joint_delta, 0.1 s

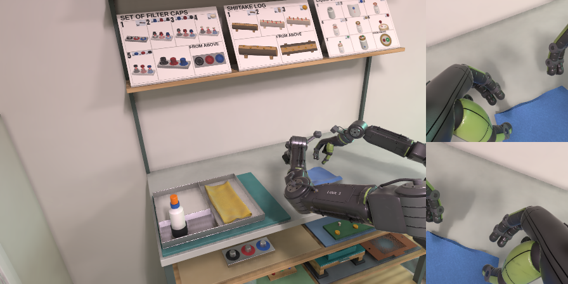R joints 60 14 -44 61 43 -60 38, 687 -64 55, 2 39 -92, 100 -1 2, 34, tips 15 22 124, 24 71 125, 6 71 126, -10 40 66, -21 39 60. L joints 64 17 -57 62 50 -55 43, 683 51 55, 2 -39 -92, -100 2 -3, 33, tips 15 -22 125, 24 -71 125, 6 -71 125, -10 -40 66, -22 -40 59. Torso joints 410. Base. Camera -248 731 699, 88 -26 -41, -32 -94 -9

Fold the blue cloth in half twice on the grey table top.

R491529489560483518529501t500500500i500500500m500500500r500500499l500500500 L490525503557468511528500t500500500i500500500m500500500r500500500l500500500 T499 B500500500
